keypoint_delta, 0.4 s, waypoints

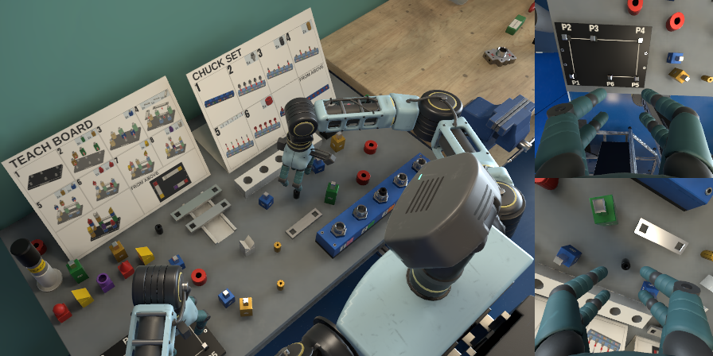R 78 1030 728, 1 100 -1, -41 0 -91, 41, tips 19 -28 131, 19 29 131, -19 28 131, -19 -28 131. L -163 929 294, 0 100 0, 75 0 66, 44, tips 19 30 131, 19 -30 131, -19 -30 131, -19 30 131. Base. Camera 1119, 0 82 57, 100 0 0

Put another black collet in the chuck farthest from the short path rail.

R488537503501500504489500500t500499500i500500500m500500500r500500500 L500500500504500503498500497t500500500i500500500m500500500r500500500 B500500500
